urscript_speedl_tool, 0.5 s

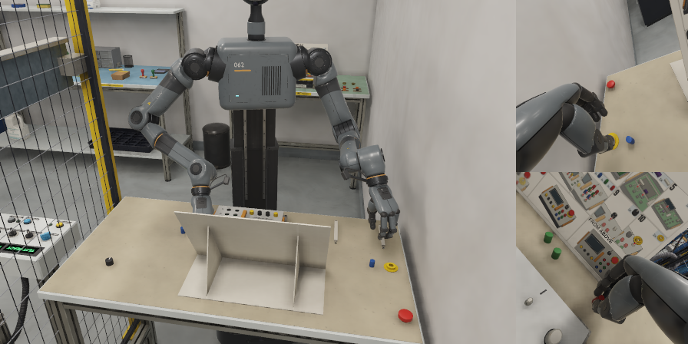R -171 819 1137, 0 100 0, 8 0 -100, 6, tips 18 33 123, 24 55 125, 6 58 124, -13 42 57. L 364 724 1029, 0 100 0, -34 0 94, 35, tips 17 -21 123, 26 -72 125, 6 -72 125, -13 -40 66. Camera 863, 0 45 89, 100 0 0

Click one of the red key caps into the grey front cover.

speedl(in_tool([0.068, -0.071, -0.065, 0.00, 0.00, 0.00]), a=5) # right
rq_move(255) # right
set_thumb([0.000, 0.000, 0.000]) # right
set_index([0.000, 0.000, 0.000]) # right
set_middle([0.000, -0.003, 0.000]) # right
set_ring([0.000, 0.003, -0.002]) # right
speedl(in_tool([0.000, 0.000, 0.000, 0.00, 0.00, 0.00]), a=5) # left
rq_move(163) # left
set_thumb([0.000, 0.000, 0.000]) # left
set_index([0.000, 0.000, 0.000]) # left
set_middle([0.000, 0.000, 0.000]) # left
set_ring([0.000, 0.000, 0.000]) # left
